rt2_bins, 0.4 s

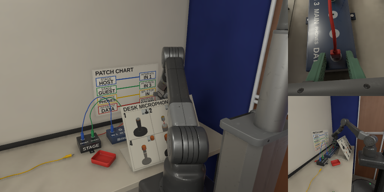R 605 -187 64, 0 67 -74, 100 0 0, 36. Base. Camera -358 388 631, 83 -45 -34, -48 -88 1

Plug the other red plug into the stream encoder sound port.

0 127 122 138 128 128 128 172 128 128 128
